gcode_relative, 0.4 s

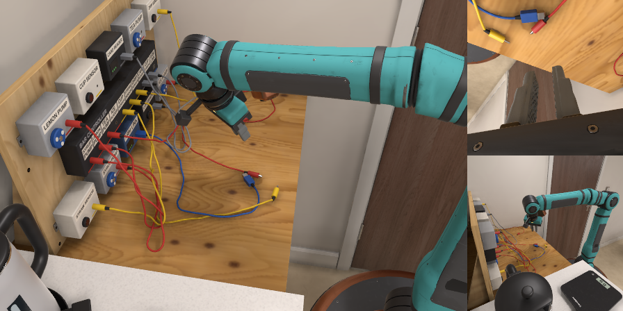R 404 -331 152, -40 -19 -90, 44 -90 -1, 18. Camera 555 428 738, -13 -75 -65, -98 18 -1

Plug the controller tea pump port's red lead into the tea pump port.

G91 G1 X-14.5 Y2.4 Z-8.5 A1.0 B-2.4 C-15.4 S27.8
